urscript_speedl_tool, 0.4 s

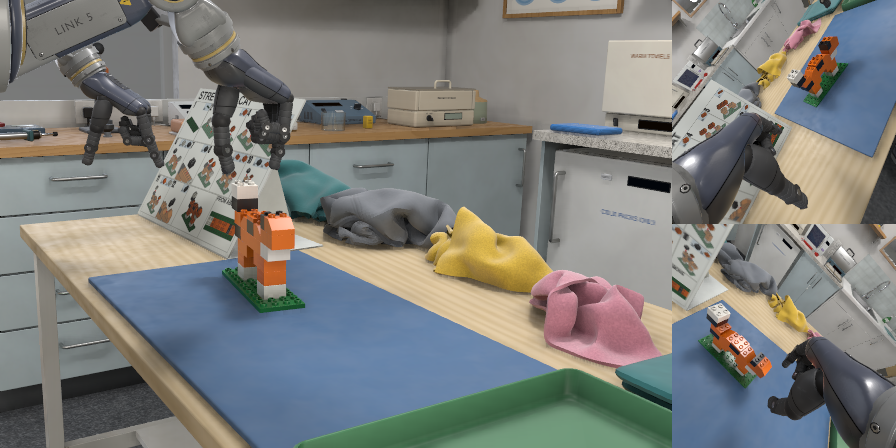R -101 127 930, -1 100 1, 80 0 61, 33, tips 15 14 125, 15 80 126, 6 43 75, -10 40 66, -21 39 59. L -333 167 1205, -1 100 0, -100 -1 -1, 69, tips 15 12 123, 15 -101 125, 7 -43 74, -10 -40 66, -21 -39 59. Base. Camera 338, 0 22 98, 100 -2 0

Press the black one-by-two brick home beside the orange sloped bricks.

speedl(in_tool([-0.192, -0.040, 0.037, 0.00, 0.00, -0.37]), a=5) # right
rq_move(129) # right
set_thumb([0.001, -0.020, 0.000]) # right
set_index([0.000, 0.021, 0.000]) # right
set_middle([0.000, 0.000, 0.000]) # right
set_ring([0.000, 0.000, 0.000]) # right
set_little([0.000, 0.000, 0.000]) # right
speedl(in_tool([0.000, 0.000, 0.000, 0.00, 0.00, 0.00]), a=5) # left
rq_move(71) # left
set_thumb([0.000, 0.000, 0.000]) # left
set_index([0.000, 0.000, 0.000]) # left
set_middle([0.000, 0.000, 0.000]) # left
set_ring([0.000, 0.000, 0.000]) # left
set_little([0.000, 0.000, 0.000]) # left
set_base([0.000, 0.000, 0.000])
